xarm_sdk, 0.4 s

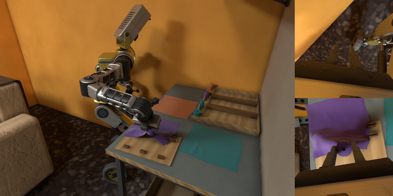R 203 -560 817, 18 50 -84, 93 -38 -3, 40. L 30 288 510, -8 14 -99, 11 -98 -15, 30. Base. Camera 173 -1263 1321, 2 90 -44, 100 -3 -1
right.set_servo_cartesian([203.1, -559.8, 816.6, -178.3, -32.3, 66.9])
right.set_gripper_position(311)
left.set_servo_cartesian([29.6, 288.0, 509.6, -171.4, 3.8, 7.2])
left.set_gripper_position(232)
base.move(0.0, 0.0, 0.0)

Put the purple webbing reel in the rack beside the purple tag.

right.set_servo_cartesian([202.6, -563.6, 821.0, -178.8, -43.1, 70.8])
right.set_gripper_position(267)
